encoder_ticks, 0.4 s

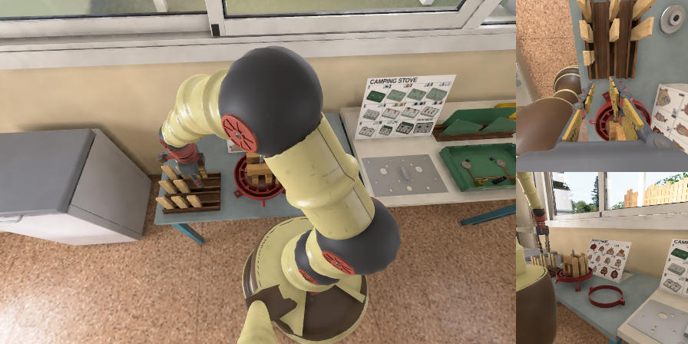R joints -30 3 34 102 -1 41 138, 450 239 976, 0 -1 -100, 95 -31 0, 32. Torso joints 234. Base. Camera 36 170 1706, 44 -18 -88, -38 -93 0
1709,2077,2440,3212,2040,2509,3622,32,234,0,0,2048

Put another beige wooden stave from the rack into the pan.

1634,2114,2445,3183,2051,2493,3689,32,234,0,0,2048
